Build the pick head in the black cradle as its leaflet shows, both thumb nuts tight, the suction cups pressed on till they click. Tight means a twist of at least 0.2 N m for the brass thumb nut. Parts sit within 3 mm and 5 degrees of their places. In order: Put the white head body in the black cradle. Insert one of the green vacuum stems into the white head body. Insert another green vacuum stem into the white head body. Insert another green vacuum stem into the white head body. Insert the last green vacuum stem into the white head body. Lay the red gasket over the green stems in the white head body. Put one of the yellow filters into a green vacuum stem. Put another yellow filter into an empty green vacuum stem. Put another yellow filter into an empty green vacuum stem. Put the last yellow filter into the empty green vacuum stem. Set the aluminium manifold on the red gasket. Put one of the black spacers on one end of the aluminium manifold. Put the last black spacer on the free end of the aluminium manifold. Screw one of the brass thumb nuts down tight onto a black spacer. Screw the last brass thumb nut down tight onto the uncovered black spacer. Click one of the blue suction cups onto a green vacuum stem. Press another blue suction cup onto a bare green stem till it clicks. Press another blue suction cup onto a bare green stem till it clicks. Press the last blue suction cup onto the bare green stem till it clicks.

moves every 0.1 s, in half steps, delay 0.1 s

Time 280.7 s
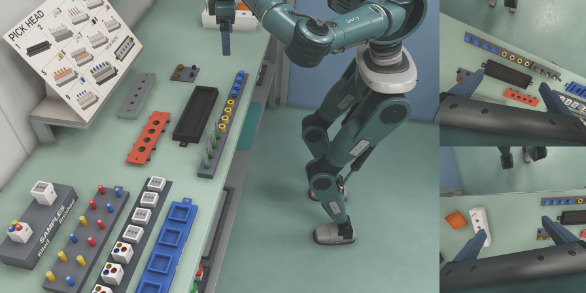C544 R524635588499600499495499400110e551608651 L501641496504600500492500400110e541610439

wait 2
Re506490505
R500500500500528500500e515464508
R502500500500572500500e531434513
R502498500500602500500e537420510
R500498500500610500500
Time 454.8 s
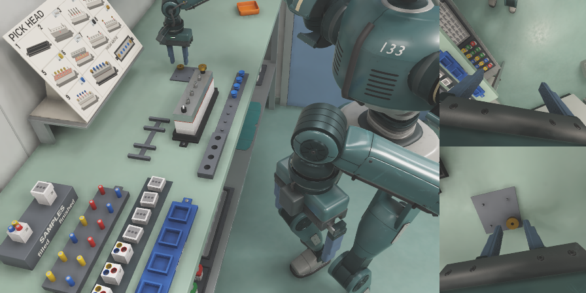C544 R452701563499600502402499522041e522616563 L529641345504600502550500413110e594609321

R500528500500500502500
R500530500
R500522500
R500512500500502500500
R500504502
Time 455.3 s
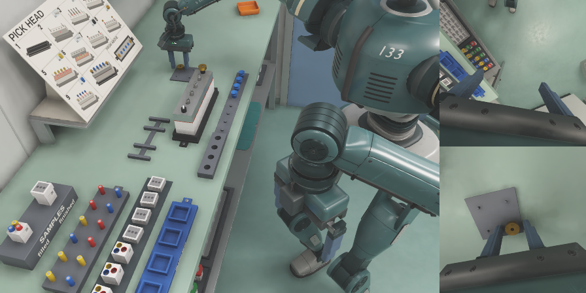C544 R452706563499600502402498521041e521619562 L529641345504600502550500413110e594610321

hold
R502500500500500500474
hold
hold
hold
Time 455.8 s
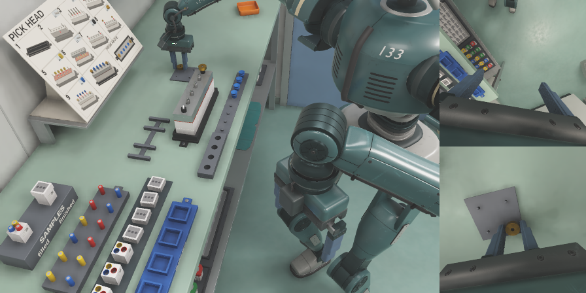C544 R452707563499600502403498522029e521619562 L529641345504600502550500413110e594610321

hold
hold
R500496500
R500470500
R499442494500498500500
R503434472500488500500
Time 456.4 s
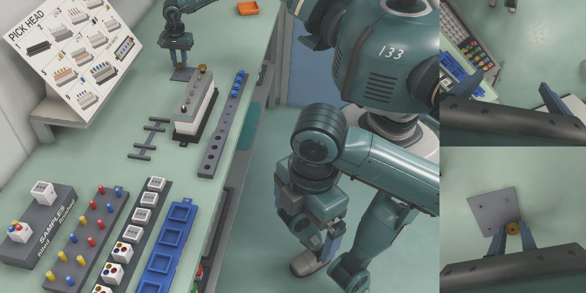C544 R452703564498600502403498522026e522618563 L529641345504600502550500413110e594610321

R507442446500478500500
R509456427500470500500
R508466414500464498500
R511470409500460498500
R513470407498460500500
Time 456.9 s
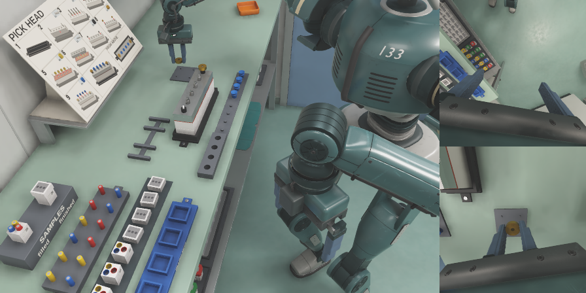C544 R454690547498600502400498497026e526616565 L529641345504600502550500413110e594610321

R513468409498462500500
R511466409500460500500
R509468404500460500500
R511470405500460498500
R511474407500460498500
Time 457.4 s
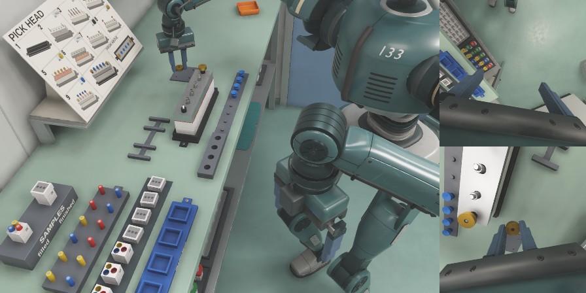C544 R457682522497600501407498462026e522617563 L529641345504600502550500413110e594610321

R509476408500460500500
R507476410498462500500
R509472408498462500500
R511472411500460500500e449508463
R513472411500460500500e448502459
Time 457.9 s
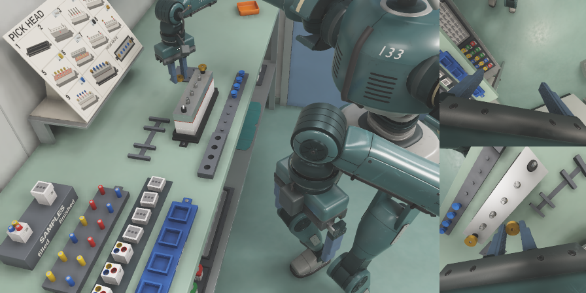C544 R460675500498600500425498434026e511621556 L529641345504600502550500413110e594610321

R513472409500462500500
R513474409500462500500
R511482425500466500500
R509492447500474500500
R507502471500486500500
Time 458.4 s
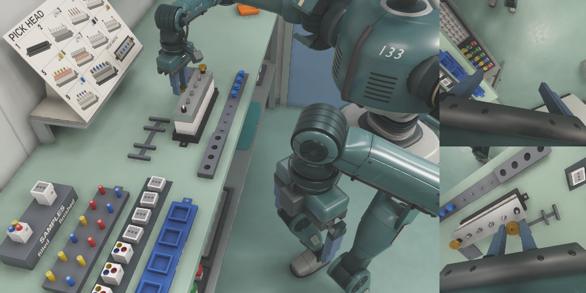C544 R463669476498600500454499411026e498622543 L529641345504600502550500413110e594610321

R504510484
R501510494
hold
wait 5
R500500502
hold
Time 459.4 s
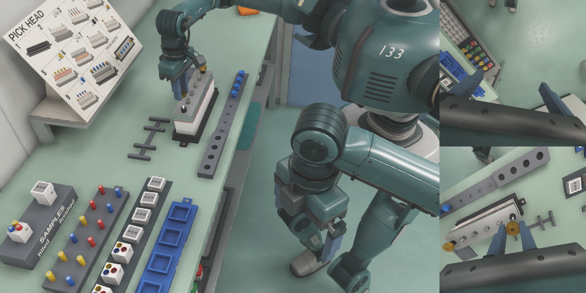C544 R464670473498600500457499410026e496623540 L529641345504600502550500413110e594610321

hold
hold
R500502500
R498506498498500498500
R498510498
R498512498
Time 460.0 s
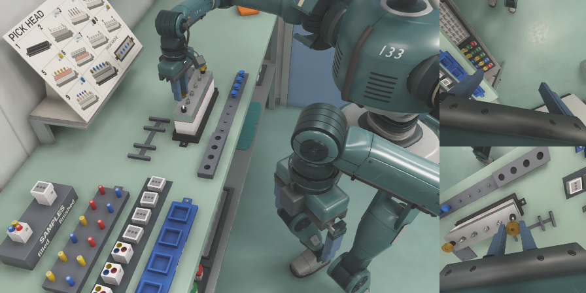C544 R464671473498600499457499410026e496623540 L529641345504600502550500413110e594610321

R500512498
R500510500
R500510500
R498512502
R498512502
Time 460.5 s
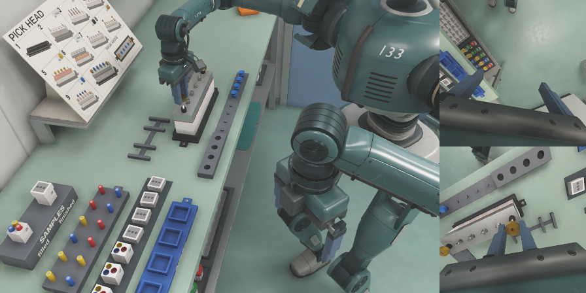C544 R463673473498600499457498410026e496624540 L529641345504600502550500413110e594610321

R500510500
R502510500
R502510500
R500510500
R500510500
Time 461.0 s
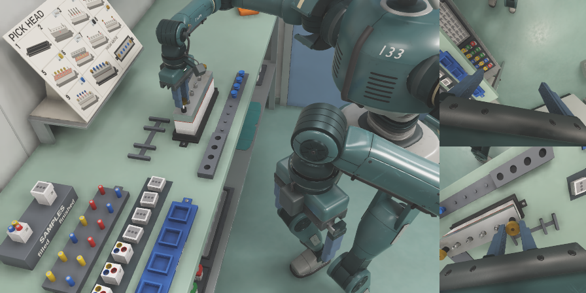C544 R463677473499600499457498410026e496625541 L529641345504600502550500413110e594610321

R502510500
R502510500
R500510500
R498510498
R500508498
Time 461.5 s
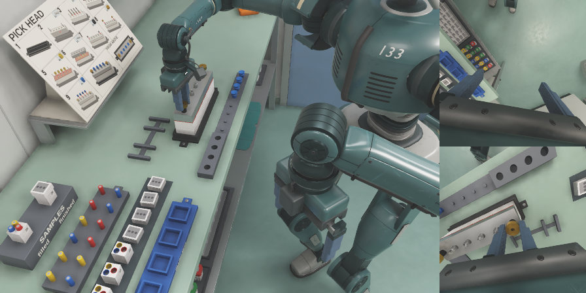C544 R464679473499600499457498410026e496625541 L529641345504600502550500413110e594610321

R500500500
hold
hold
hold
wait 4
R500500500500520500500
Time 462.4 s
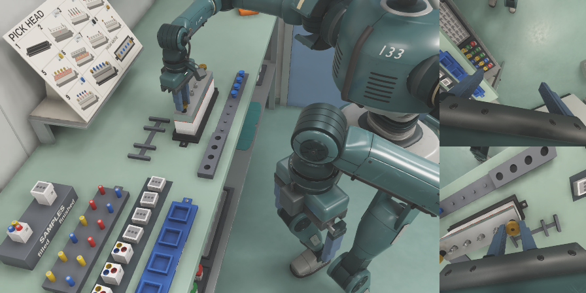C544 R464679473498600499457498410026e496625541 L529641345504600502550500413110e594610321

R500500500500562498500
R498500502500594498500
R498502502500608500500
R498502502502610500500
R498502500502610500500
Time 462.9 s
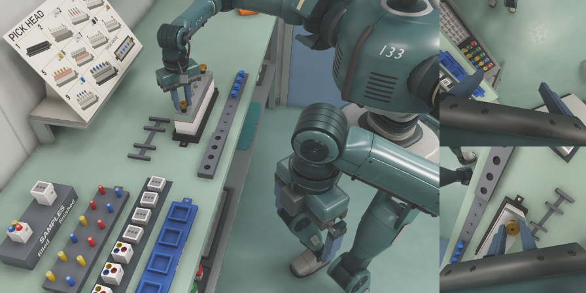C544 R464680473499600500410499457026e496626541 L529641345504600502550500413110e594610321

R498502500502608500500
R498502500500608500500
R498502500500610500500e498494498
R498502500500612500500
R500500500500612500500
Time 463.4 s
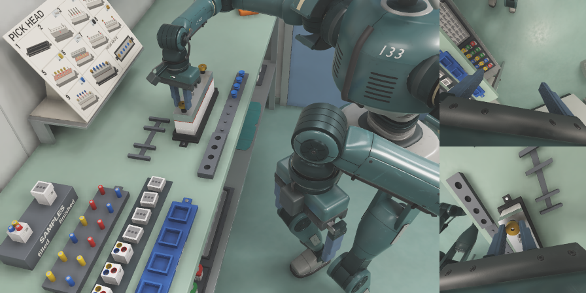C544 R464680473500600501415499553026e496626540 L529641345504600502550500413110e594610321

R500500500500610500500
R500500500500608500500
R500500500500610500500
R500500500500608498500
R500502500500610498500
